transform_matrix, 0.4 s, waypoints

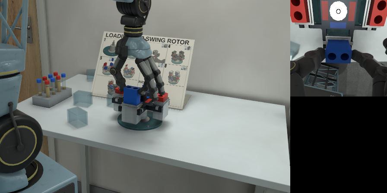R 525 39 157, 1 0 -100, 30 -96 0, 46, tips 0 -36 176, 30 95 177, 0 33 178, -30 95 176. Base. Camera -213 -663 514, 70 61 -36, 67 -74 3
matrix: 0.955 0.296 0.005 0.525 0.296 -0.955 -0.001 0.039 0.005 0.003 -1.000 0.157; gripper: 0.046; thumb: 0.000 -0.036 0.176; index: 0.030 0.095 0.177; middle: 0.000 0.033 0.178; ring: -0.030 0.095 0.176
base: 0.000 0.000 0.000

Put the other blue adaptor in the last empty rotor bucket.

matrix: 0.955 0.296 0.006 0.525 0.296 -0.955 -0.002 0.039 0.005 0.003 -1.000 0.147; gripper: 0.031; thumb: 0.000 -0.028 0.174; index: 0.030 0.095 0.176; middle: 0.000 0.021 0.175
